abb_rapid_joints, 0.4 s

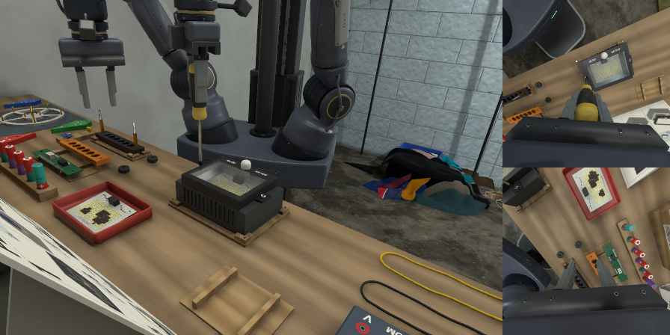R joints 26 16 44 96 -31 81 -22, 425 -228 971, 0 0 -100, 72 -69 0, 39. L joints -51 31 -21 77 -6 84 167, 433 3 1017, 0 1 -100, 72 69 0, 29. Torso joints 404. Base. Camera 978 285 1163, -86 -27 -43, -32 94 5
T_ROB_R: MoveAbsJ [26.4,15.9,43.6,95.6,-30.5,80.7,-22.4], vmax, fine, tool0;
T_ROB_R: g_MoveTo 39.2;
T_ROB_L: MoveAbsJ [-51.0,31.3,-21.0,77.2,-6.5,84.1,166.6], vmax, fine, tool0;
T_ROB_L: g_MoveTo 29.3;
Set_torso [404.0];
Set_base [0.0,0.0,0.0];

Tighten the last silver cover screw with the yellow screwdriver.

T_ROB_R: MoveAbsJ [26.4,16.0,43.6,95.6,-30.6,80.7,-22.4], vmax, fine, tool0;
T_ROB_L: MoveAbsJ [-51.5,31.5,-22.1,78.7,-6.0,82.3,171.4], vmax, fine, tool0;
T_ROB_L: g_MoveTo 0.1;
Set_base [0.0,-0.1,0.0];
